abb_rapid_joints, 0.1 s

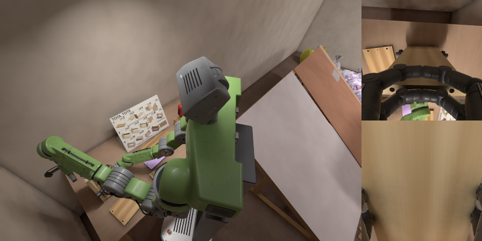R joints -14 19 3 42 127 -58 -18, 613 115 123, 52 85 -3, 85 -52 0, 126, tips 18 -76 144, 18 76 144, -18 75 145, -18 -76 144. L joints -7 28 59 26 61 -149 -142, 620 128 307, 0 0 -100, 86 -51 0, 0, tips 18 5 129, 18 -4 130, -18 -4 130, -18 5 130. Torso joints 808. Base. Camera 42 391 1158, 13 -66 -74, -97 -23 3
T_ROB_R: MoveAbsJ [-13.7,19.2,3.3,42.2,127.1,-57.8,-17.8], vmax, fine, tool0;
T_ROB_R: g_MoveTo 126.1;
T_ROB_R: Set_thumb [18.4,-76.3,144.2];
T_ROB_R: Set_index [18.4,75.8,144.2];
T_ROB_R: Set_middle [-18.4,75.3,144.6];
T_ROB_R: Set_ring [-18.4,-76.4,144.2];
T_ROB_L: MoveAbsJ [-7.3,27.9,59.0,26.2,61.2,-149.2,-142.5], vmax, fine, tool0;
T_ROB_L: g_MoveTo 0.0;
T_ROB_L: Set_thumb [18.3,4.9,129.3];
T_ROB_L: Set_index [18.4,-4.4,129.5];
T_ROB_L: Set_middle [-18.4,-4.3,130.1];
T_ROB_L: Set_ring [-18.4,5.4,129.8];
Set_torso [807.8];
Set_base [0.0,0.0,0.0];

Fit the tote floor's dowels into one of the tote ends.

T_ROB_R: MoveAbsJ [-13.7,19.7,2.7,41.4,127.6,-57.8,-18.7], vmax, fine, tool0;
T_ROB_R: g_MoveTo 121.1;
T_ROB_R: Set_thumb [18.3,-54.0,150.4];
T_ROB_R: Set_index [18.4,47.8,151.2];
T_ROB_R: Set_middle [-18.4,31.3,151.6];
T_ROB_R: Set_ring [-18.4,-38.4,152.2];
T_ROB_L: MoveAbsJ [-7.2,27.3,57.4,27.8,60.1,-147.8,-143.7], vmax, fine, tool0;
T_ROB_L: Set_thumb [18.4,-14.5,113.1];
T_ROB_L: Set_index [18.4,24.7,103.2];
T_ROB_L: Set_middle [-18.4,26.5,100.5];
T_ROB_L: Set_ring [-18.4,-25.0,101.2];
Set_base [0.1,0.0,0.0];
